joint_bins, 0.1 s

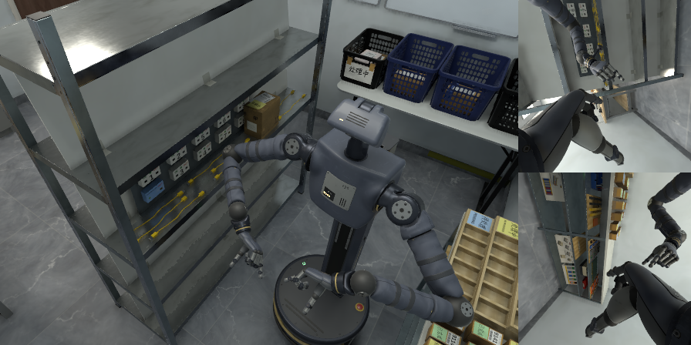R joints 30 59 -53 122 76 -28 -87, 476 -112 71, 77 28 -57, -34 94 0, 72, tips 15 -12 123, 15 105 124, 6 43 75, -10 40 66, -21 39 60. L joints 35 58 -36 131 79 -47 -75, 476 114 191, 77 -28 -57, 34 94 0, 72, tips 15 12 123, 16 -106 124, 6 -44 75, -10 -40 66, -21 -39 60. Torso joints 755. Base. Camera 959 396 1266, -52 -49 -70, -69 72 1

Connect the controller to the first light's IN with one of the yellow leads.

128 128 128 128 128 128 128 191 128 128 128 128 128 128 128 128 128 128 128 128 128 128 128 128 128 128 128 128 128 128 191 128 128 128 128 128 128 128 128 128 128 128 128 128 128 128 128 152 128 128
